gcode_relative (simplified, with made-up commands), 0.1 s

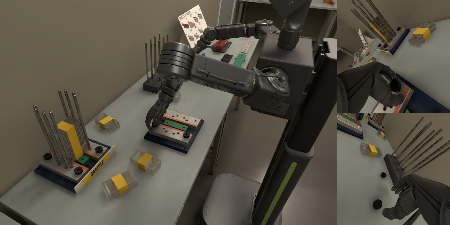R 497 -310 88, 0 0 -100, 78 63 0, 45, tips 13 11 105, 17 69 105, 3 69 105, -11 69 102, -23 71 91. L 468 227 52, -1 0 -100, -37 -93 0, 38, tips 13 -14 104, 20 -64 105, 5 -64 105, -8 -34 55, -17 -33 50. Base. Camera 103 882 691, 33 -72 -61, -91 -42 1

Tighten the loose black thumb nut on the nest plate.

T1 G91 G1 X0.0 Y0.0 Z0.0 A0.0 B0.0 C0.0 S45.5
T2 G91 G1 X0.0 Y0.0 Z0.5 A0.0 B0.0 C-1.2 S37.9
